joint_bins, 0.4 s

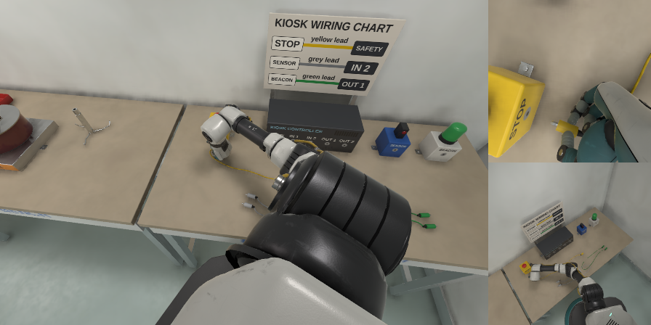R joints 10 42 71 -151 69 -20, 467 -502 33, 76 -10 -64, -63 -32 -71, 2, tips 18 34 107, 18 57 109, 6 45 63, -10 43 56, -22 42 51. Torso joints 433. Base. Head -57 53. Camera 33 -68 727, 33 -50 -80, -84 -55 0

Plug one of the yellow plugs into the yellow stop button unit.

137 132 112 140 129 113 0 128 128 128 128 128 128 128 128 128 128 128 128 128 128 128 128 128 128 128 128 128
